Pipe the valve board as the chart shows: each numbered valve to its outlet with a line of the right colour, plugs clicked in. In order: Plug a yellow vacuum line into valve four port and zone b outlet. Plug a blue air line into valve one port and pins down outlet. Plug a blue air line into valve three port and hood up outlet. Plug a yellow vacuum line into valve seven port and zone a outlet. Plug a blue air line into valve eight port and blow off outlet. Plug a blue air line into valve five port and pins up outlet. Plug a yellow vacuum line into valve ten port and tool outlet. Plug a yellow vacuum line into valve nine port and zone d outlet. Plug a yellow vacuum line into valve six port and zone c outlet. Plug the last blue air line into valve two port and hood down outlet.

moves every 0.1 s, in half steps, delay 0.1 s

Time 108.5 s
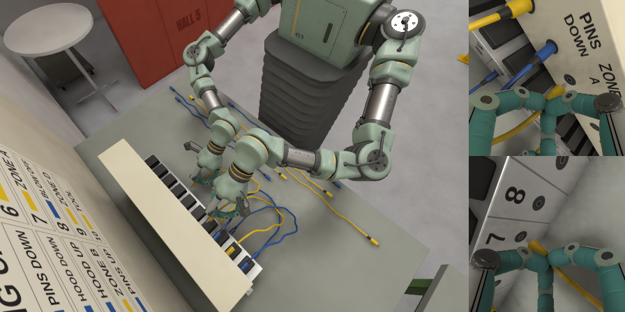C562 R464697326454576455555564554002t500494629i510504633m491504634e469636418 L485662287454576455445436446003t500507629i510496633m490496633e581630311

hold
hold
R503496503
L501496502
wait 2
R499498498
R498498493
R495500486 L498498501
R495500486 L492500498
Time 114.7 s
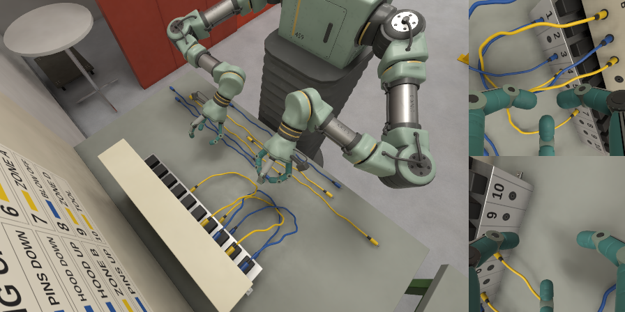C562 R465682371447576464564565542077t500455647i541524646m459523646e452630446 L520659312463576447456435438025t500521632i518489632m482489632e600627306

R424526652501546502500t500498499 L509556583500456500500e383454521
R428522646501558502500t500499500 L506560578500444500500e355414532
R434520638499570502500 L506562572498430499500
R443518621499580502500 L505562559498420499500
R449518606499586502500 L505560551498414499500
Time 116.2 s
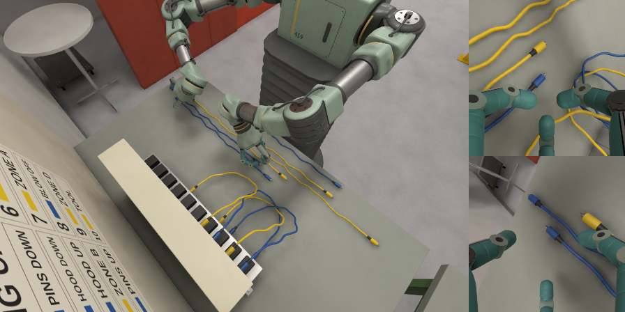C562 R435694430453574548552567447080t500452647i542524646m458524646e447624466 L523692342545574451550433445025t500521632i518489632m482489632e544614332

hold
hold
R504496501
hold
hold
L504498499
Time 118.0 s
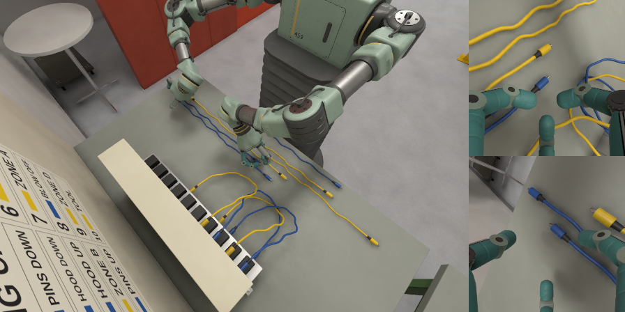C562 R431696431452578540553563443080t500452647i542524646m458524646e448627473 L524694342547574452552433447025t500521632i518489632m482489632e545614332

R471538492 L502502499500502500500
R472528480 L502502499
R471514469 L504502499
R468500467 L504502499
R476480475i500500501 L504502499
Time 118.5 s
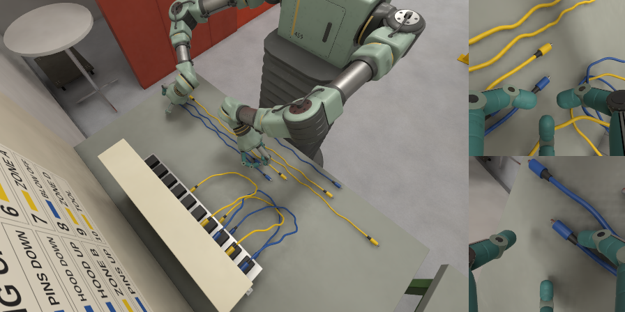C562 R423703428447580530557559443080t500452647i542523646m458524646e450633478 L524695342547574452552433447025t500521632i518489632m482489632e545615332

R491462485502500501500t500504500i496499501m504498500 L504502499
R526456503515498500500t500510493i489494491m511494491
R560464514525496498500t500512490i489494490m511494490 L504502501
R571476515530494498500t500512488i489494488m511494488 L506502502
R559486512525494498500t500510492i491495493m509495493 L506502500
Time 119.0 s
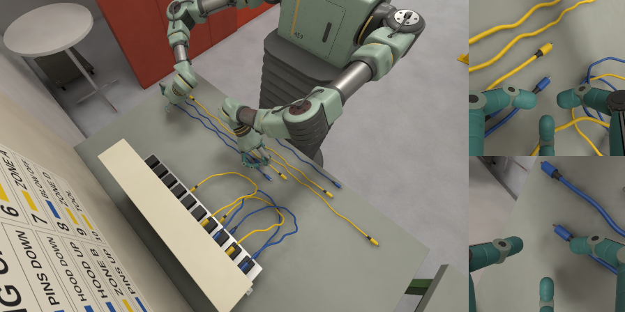C562 R425698427447578535558563448055t500464639i531518638m470517638e449630474 L524695342547574452552433447025t500521632i518489632m482489632e545616332

R536490505t500507496i491495496m509495496
Ri492495499m506497499
Rt500503500m505497500 L502498501
Rt500504500i496498500m504498500
Rt500506500
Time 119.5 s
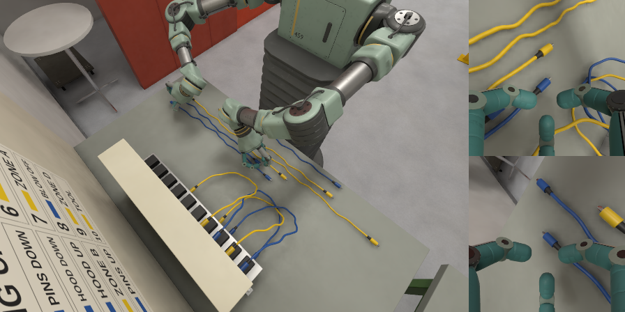C562 R430697428447575540559567455032t500473633i519511633m480512633e449629470 L525696342547574452552433447025t500521632i518489632m482489632e545616332

Rt500503499i498499499m502499499
R502500501t500502500i500500499m501500500 L505502497
R497508505t500502499i496498498m504498498 L508510494500502500500
R489524510t500505497i493496495m508495495 L514524485e517532490
R479540517t500501500i501500501m499500501 L523542477e526550486
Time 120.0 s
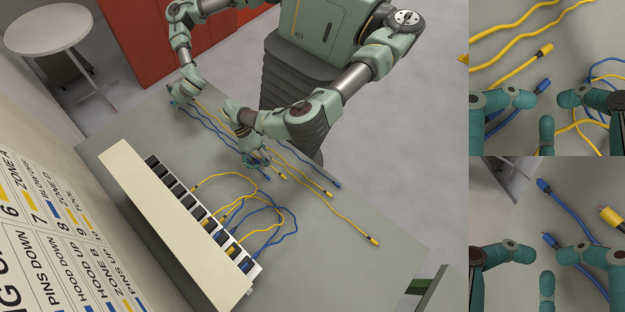C562 R430697428447575540560567455022t500479632i516509631m484510632e449629470 L525697341547574452552433447025t500521632i518489632m482489632e545617332

R476552519 L524554473
R479556515 L520558472
R487550509m498501501 L511552480
R495542505i501501500 L507542487
R499528504 L505528495
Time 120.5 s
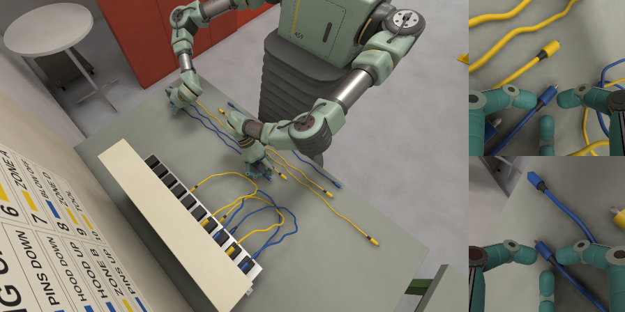C562 R426708431447575541559567455024t500479633i517510633m483510633e451635472 L528707336547574452551433447025t500521632i518489632m482489632e550626330

R501514502499500502500 L504514499
R501512504t500504500i496500501m503500501 L504510499t500495500i497501501m503501501
Rt500505500m504500501
Rt500505500i495501501m505500500 Lt500495500i497500501m504500500
Rt500504500i494501500m505500500 Lt500496500i496500501m505500500
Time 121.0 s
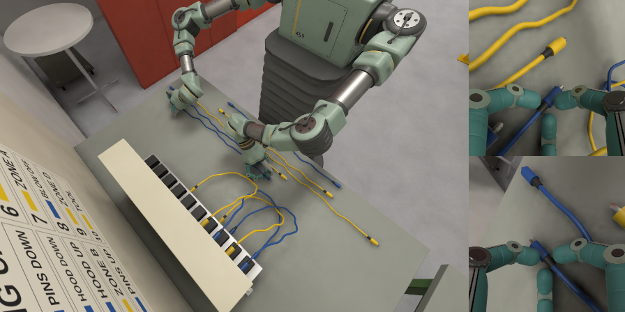C562 R426709431447575540559566455019t500483633i517506632m484506632e452637472 L528709336546575452552434446019t500517632i516493632m483493632e551629331

Rt500504500i494501500m505500500 Lt500496500i495500501m505500501
Rt500504500i494501501m505500501 Lt500496500
Rt500499500i494501501m505500501 Lt500499500i495500501m504500501
Ri494501500m500502500 Lt500501500i495500500m505500500
Ri494501500 Li495501500m505501500
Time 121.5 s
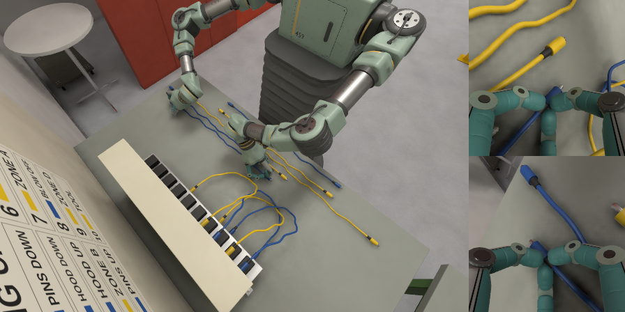C562 R425710431447575540559567455008t500486632i512502633m490503633e452637472 L528710336546575452552433446008t500513632i511496633m489496633e551629331

Rt500501500i497503499m503501499 Lt500499499i497499498m503499498
Rt500504498i494501496m507499497 Lt500495498i494500496m506500496
Rt500506497i491499494m510497495 Lt500495497i493500495m507501495
R501504504t500507496i489498493m511496493 L504502499i492501495
R503494505 L504492501t500495498i491502494m508502494
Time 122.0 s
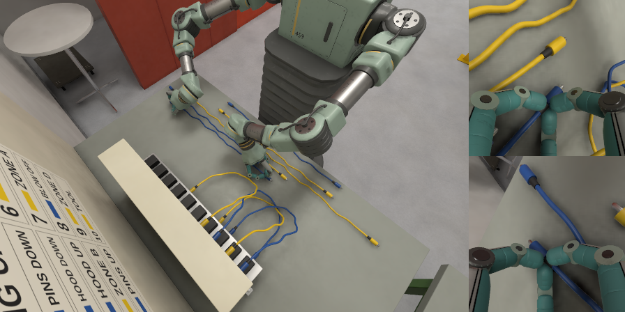C562 R425710431447575540559567455007t500488631i512502633m490503633e452637472 L528710336546575452552433446007t500512631i511497633m489496633e551629331

R503480503 L503480503i490503493m509503493
R506454500 L504456509m510503493
R511432497t500502500i488499494 L505436514
R514424495i488498493m511496493 L504428518
R514432495 L504436516
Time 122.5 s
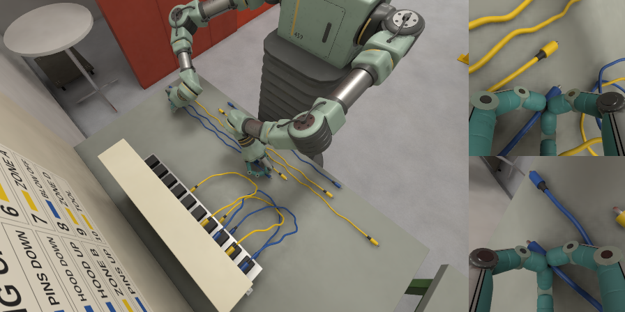C562 R426704431447575540559567455003t500492629i511502633m490503633e451634472 L528703337546574452551433446006t500510630i511496633m489496633e550625330

R509454496t500502500 L501456511i489504492m511504492
Rm512496492 L500476506e498490499
L501490502
hold
hold
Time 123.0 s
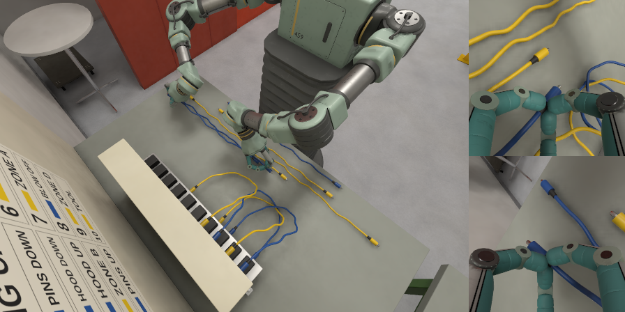C562 R427697430447574540559567455003t500492629i511502633m491503633e449629472 L528697339546574452551433446006t500510630i511496633m489496633e548618329

Lt500499500i489504491
R506490500500496500500 L502494501500504500500
R507484496500492500500 L498492499500510500500
R511468489500482500500 L492484500502522501500
R518450480500468500500 L485474500502536501500
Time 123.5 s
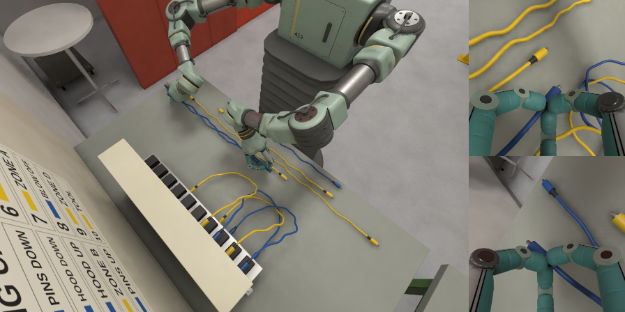C562 R427696430446574539560567456003t500492629i511502633m491503633e449629473 L528696339545574450550433445006t500510630i511496633m489496633e548617329

R524428471501454498500 L477460500502552501500t500499501i488503491m512503491
R528410464499440498500 L471450501501566502500
R530398458499432498500 L465442499501576502500e518484480
R533392455499428498500 L463438498501582502500e528496474
R532392451501426498500 L460438502502584501500
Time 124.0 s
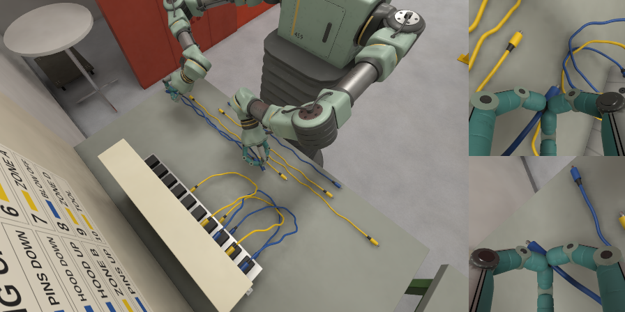C562 R431681423437575518573566479003t500492629i511502633m491503633e447624477 L521688339522575438525434429006t500510631i511496633m489496633e549613328

R532394449501426498500 L456440503502584501500e540504465
R532400440501426498500 L448446507502584501500e539510469
R534404428501426498500 L443452514502582501500
R535416408500424500500 L433458528502582501500
R537430386500424500500 L421466541500580500500t500495497i489504493m511504493
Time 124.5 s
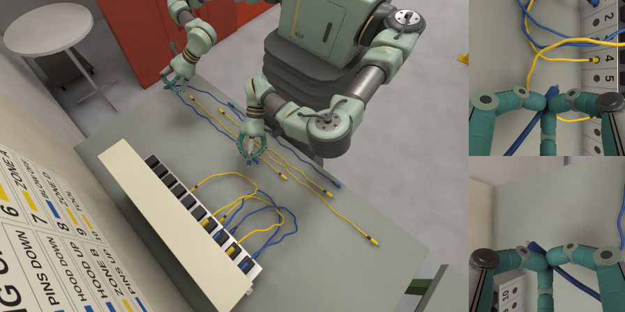C562 R437663412437576488575564514003t500492629i511502633m491503633e447617484 L511678339489576436486435425006t500510632i510496633m489496633e556614321

R537448363500428500500 L408478552500576500500
R530464349500436500500 L396490555500566500500
R516480341500446500500 L390508541499554502500i489504493e491580533
R499494342500458500500 L385526513499542502500m511504493e493580535
R480504350500472500500 L386546478499528502500t500497499e494568531
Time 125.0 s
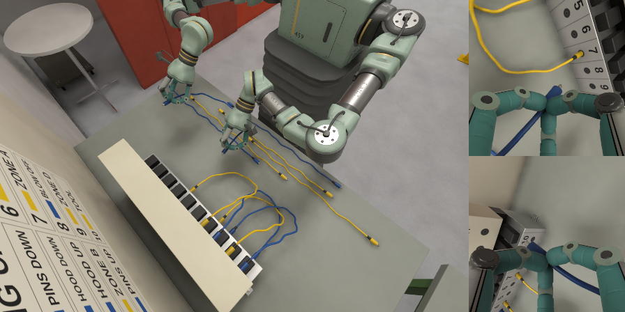C562 R443653382450577460560564549003t500492629i511502633m491503633e446617472 L489675349459577451450436441003t500508630i510496633m490496633e558626323

R465510360 L390560446
R456514379498494501500 L400564434
R453518398 L414560436
R454526417 L423552446
R457532429 L431548455
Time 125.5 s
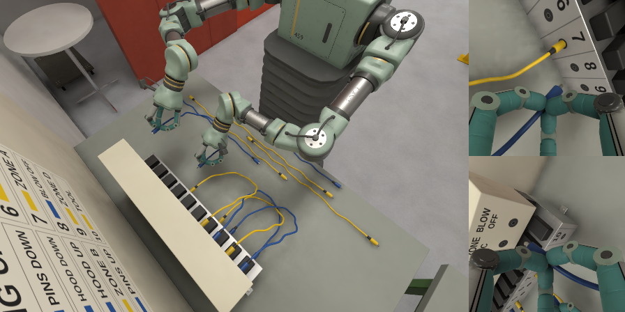C562 R436655358455577455555564554003t500493629i511502633m491503633e448621452 L470686340455577454445436446003t500507629i510496633m490496633e555635329

R464534443 L442544462
R473530455 L456536470
R482520473 L472524480
R491510485
L497502497
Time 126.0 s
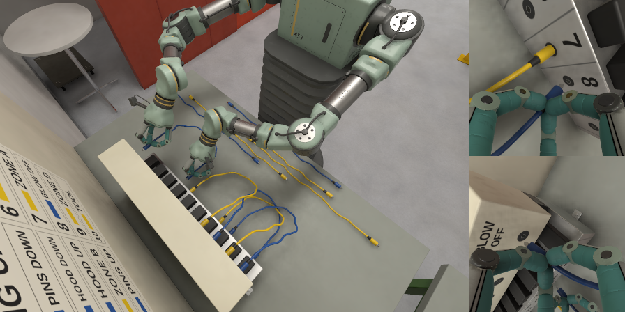C562 R429661346454577455555564554003t500493629i511502633m491504633e452624443 L458695333455577454445436446003t500507629i510496634m490496633e550637335

hold
hold
hold
hold
hold
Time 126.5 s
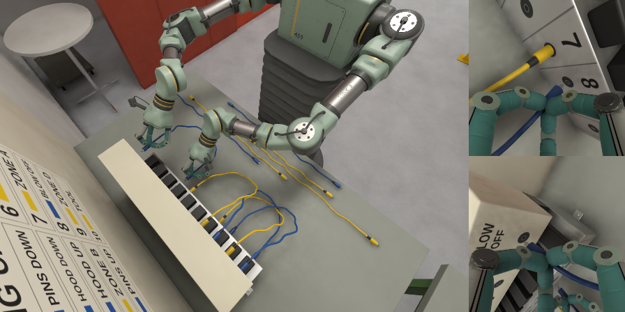C562 R428662345454576455555565553003t500493629i511502633m491504633e452624442 L457695332454577455445436446003t500507629i510496634m490496633e550637336

hold
hold
hold
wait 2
R501498498
R498500493
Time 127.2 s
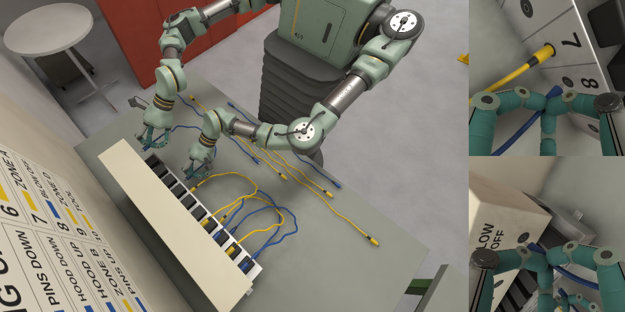C562 R428662345454576455555564553003t500493629i511502633m491504633e452624442 L457695332454577455445436446003t500507629i510496634m490496633e550637336

R495504488 L501498498500502500500
R493506486 L495498497
R496506484 L491500495
R497506487 L488502497
R501504490 L488504497
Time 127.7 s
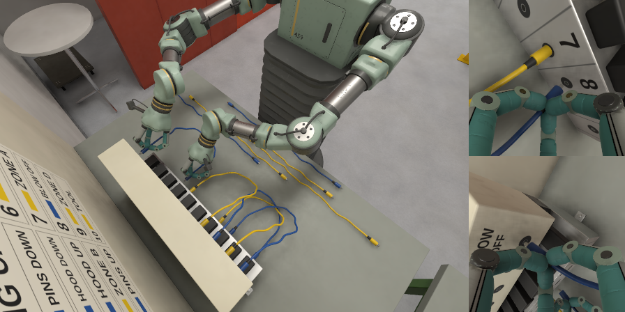C562 R426663343454577455555564553003t500493629i511502633m491504633e453625440 L456695332454577455445436447003t500507629i510496634m490496633e549637336

R502504492 L490506497
R502500492 L490506497e486496521
R501498490 L493504496
R501494490 L493502494
R503492490 L497502495
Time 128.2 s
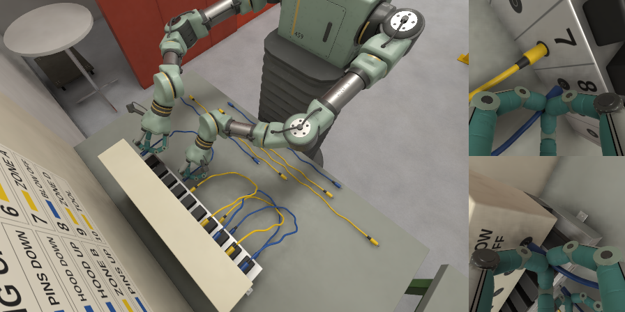C562 R426664341454576455555564553003t500493629i511502633m491504634e454625438 L454697331454577455445436447003t500507629i510496634m490496633e547637339

R503492490t500502500i487497492 L497500495
R501490490 L498498493
R500492492 L498498493
Rt500502499m512494491
Ri487495491
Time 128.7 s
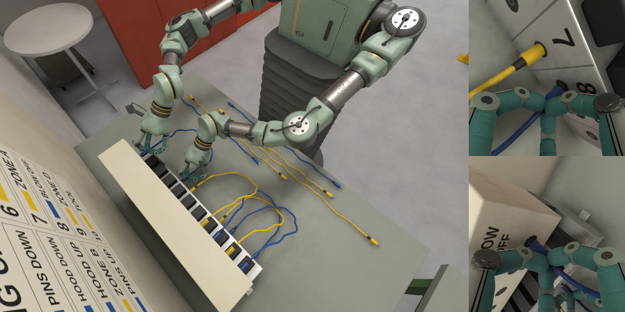C562 R426664340454577455555564554002t500494629i511504634m491505634e454624437 L453698330454577455445436447003t500506629i510496634m490496633e547636340

hold
hold
hold
hold
hold
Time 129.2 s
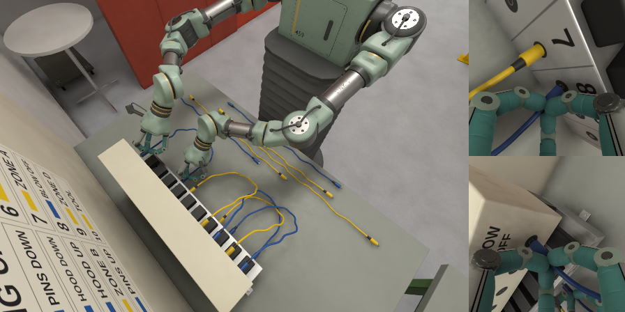C562 R426664340454577455555564554002t500494629i511504634m491505634e454624437 L453698330454577455445436447003t500506629i510496634m490496633e547636340

hold
hold
hold
R495494495t500503499i485494490m514493490 L498496491t500497499i487506490m513506490
R490494491t500506496i481491485m519490485 L495496486t500493496i482509485m518509485
R485494486t500507495i480491483m519489483 L490496483i481509484m519509484
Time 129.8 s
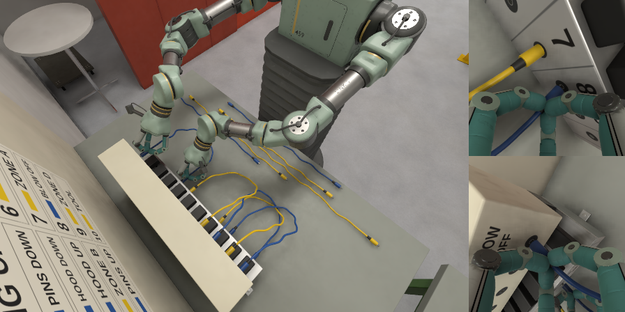C562 R426664340454577455555564554002t500494629i511504634m491505634e454624437 L453698330454577455445436447003t500506629i510496634m490496634e547636340

R482494481m520489483 L487496480t500493496i481510484
R484494481t500506496 L487496480
R489494487 L491496485m519510484
R495494495 L498496491
R501496498 L503498497
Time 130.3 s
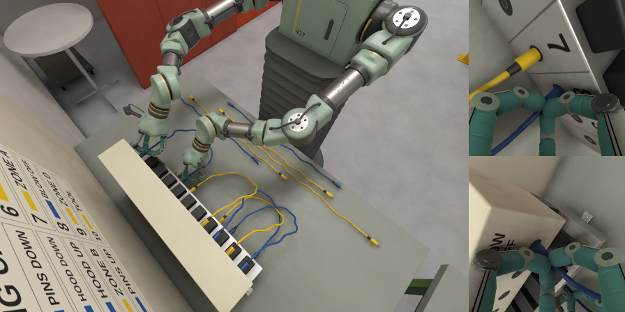C562 R425664339454577455555564554002t500496628i511505634m491506634e455624435 L452698329454577455445436447002t500504628i510495634m490495634e545636341

R505496503i479489483 L508498502
R509496506 L511500505
R509496506 L511498505
L511498505
hold
